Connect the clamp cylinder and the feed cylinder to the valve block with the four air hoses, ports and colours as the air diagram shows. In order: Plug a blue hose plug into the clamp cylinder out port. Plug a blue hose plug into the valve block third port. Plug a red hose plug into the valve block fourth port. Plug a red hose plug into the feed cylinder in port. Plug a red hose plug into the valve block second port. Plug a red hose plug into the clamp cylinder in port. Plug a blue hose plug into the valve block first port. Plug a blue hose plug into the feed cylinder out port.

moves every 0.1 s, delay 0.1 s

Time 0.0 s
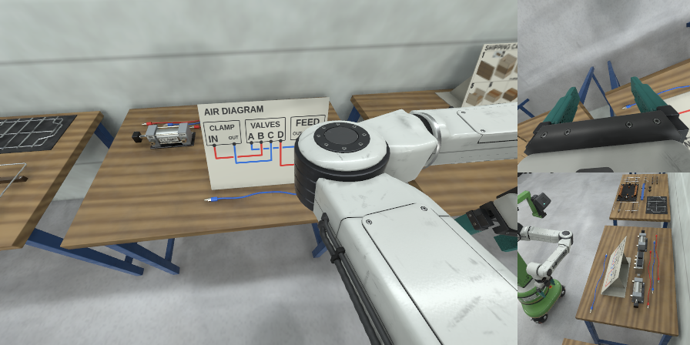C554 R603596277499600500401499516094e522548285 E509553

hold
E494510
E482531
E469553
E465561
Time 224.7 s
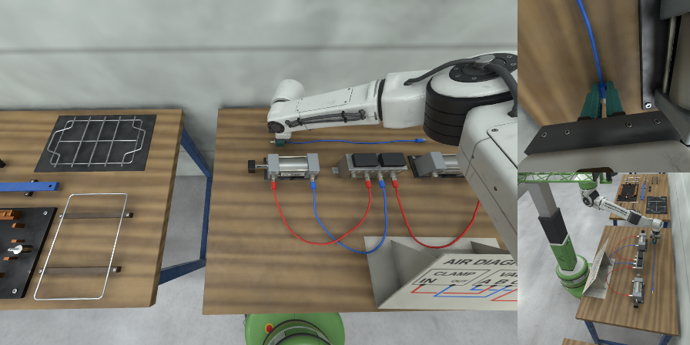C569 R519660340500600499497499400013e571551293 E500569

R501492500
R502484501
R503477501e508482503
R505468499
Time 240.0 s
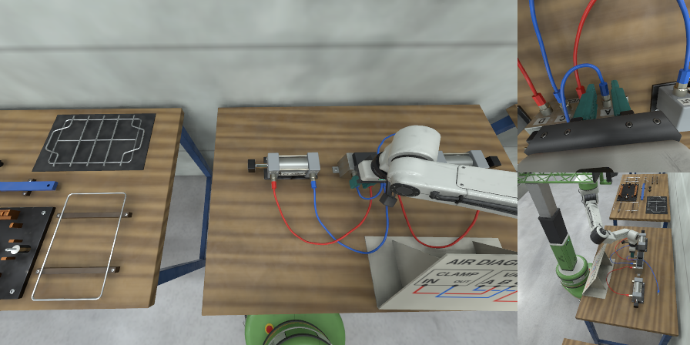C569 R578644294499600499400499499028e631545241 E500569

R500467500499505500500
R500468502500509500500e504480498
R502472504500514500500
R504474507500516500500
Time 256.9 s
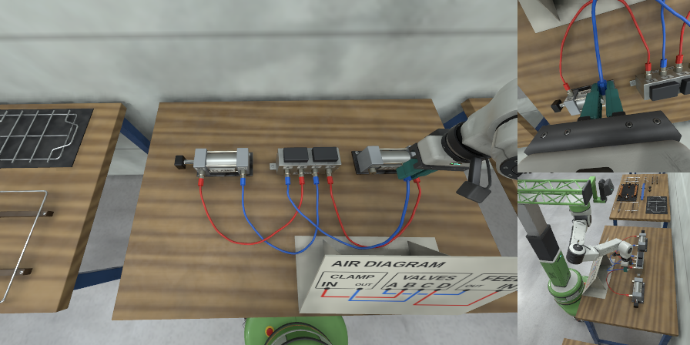C569 R587608288499600499400499506013e637517227 E500569

hold
hold
hold
R500501499
R500504499500499500500
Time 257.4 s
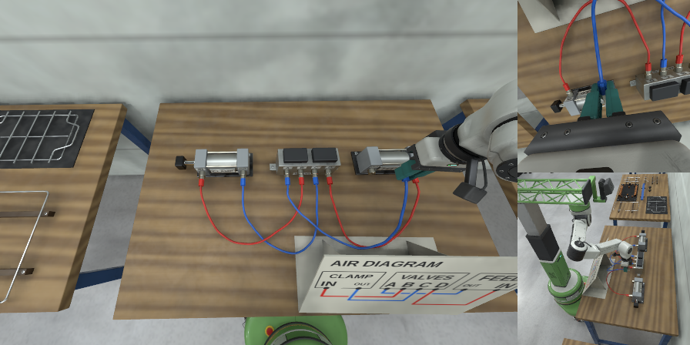C569 R587609288499600499400499506013e636513229 E500569

R500508500
R499511500
R499515500501499500500
R499519499
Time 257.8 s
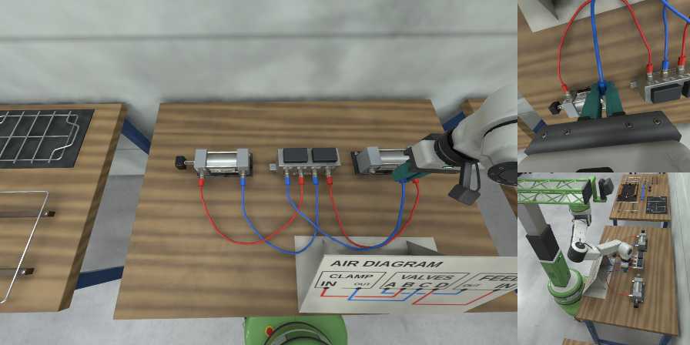C569 R587613288499600499400499505013e637515229 E500569

R499522499500498500500e500516505
R499524499500498500500
R498524499500498500500
R498525498500498500500
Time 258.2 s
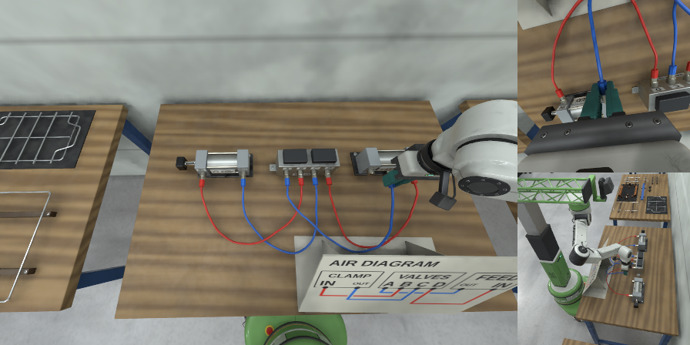C569 R586623288499600500400499503013e637524231 E500569

R498522498501498499500
R498521498
R499517499500499500500
R499514500
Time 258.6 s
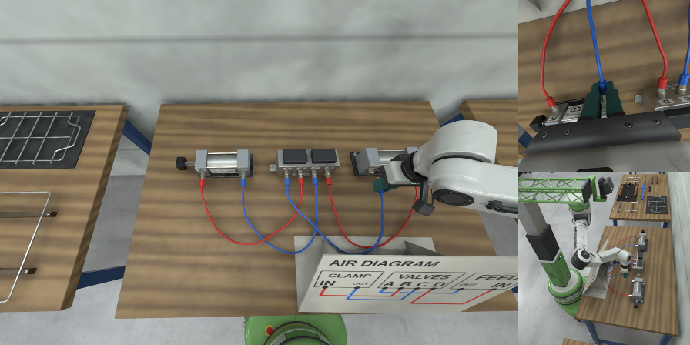C569 R585633287500600500400500500013e636533231 E500569

R500509499500499500500
R499505499e500502503
hold
R500500500
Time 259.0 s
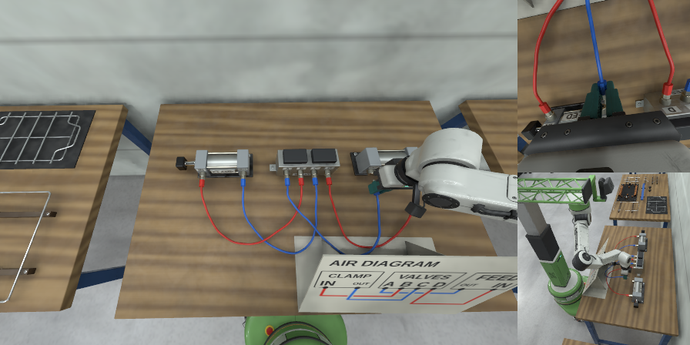C569 R585637287499600500400499499013e636535232 E500569

hold
hold
hold
R501501500
R502502501
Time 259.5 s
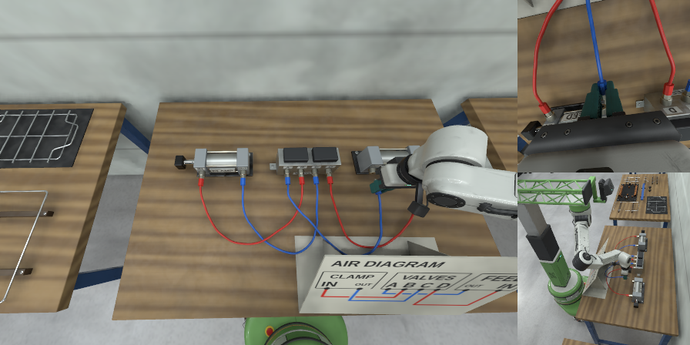C569 R585635287499600500400499499013e636533232 E500569

R504505502
R506508503
R507511506
R507511508
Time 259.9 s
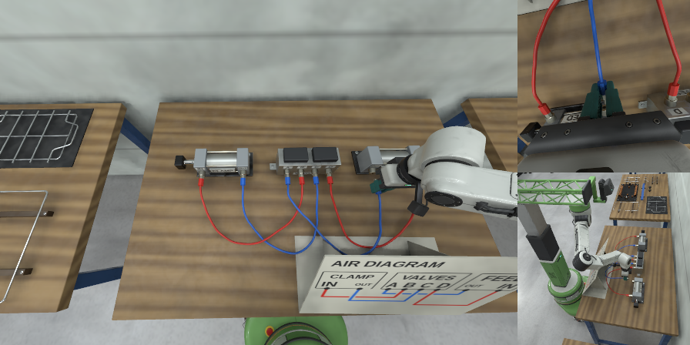C569 R587637288499600500400499499013e636534232 E500569

R504508510
R501504511
R500501509
R500500506
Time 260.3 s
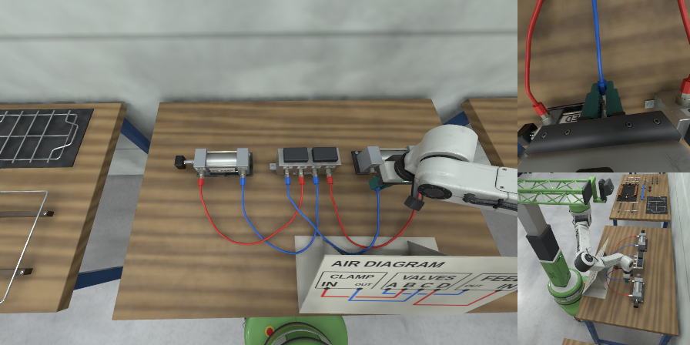C569 R589641292499600500400499499013e635537235 E500569

hold
hold
hold
R500499501
R500499502
